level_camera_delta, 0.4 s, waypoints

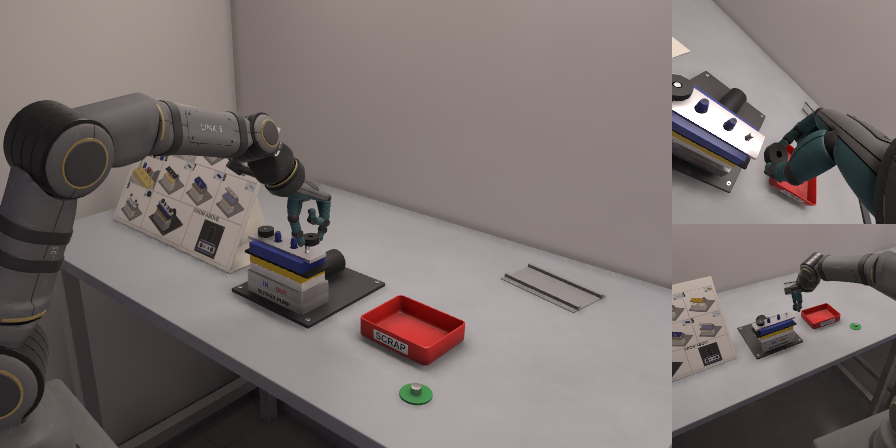R -42 452 1034, 1 100 0, 81 -1 59, 14, tips 12 21 104, 13 56 105, 5 38 53. Base. Camera 1459, 0 38 92, 100 0 0

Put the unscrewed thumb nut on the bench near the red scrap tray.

R515581436499483500487t502520494i503480493m500500500 B500500500
